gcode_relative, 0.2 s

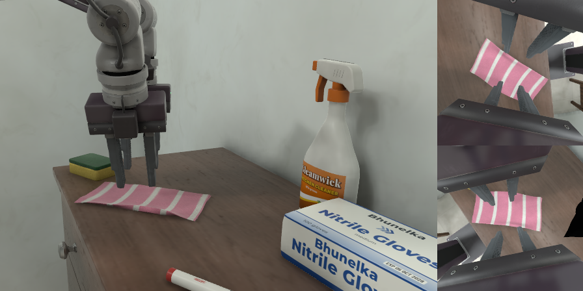R 476 -138 922, 16 23 -96, 91 -40 5, 39. L 513 -51 920, 0 -3 -100, -92 40 -1, 38. Camera 295 -736 1149, 47 84 -26, 88 -48 3

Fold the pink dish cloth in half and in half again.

T1 G91 G1 X1.0 Y12.2 Z-1.7 A2.2 B0.4 C-7.7 S38.8
T2 G91 G1 X5.3 Y-4.6 Z-2.2 A0.7 B0.3 C-7.7 S38.5
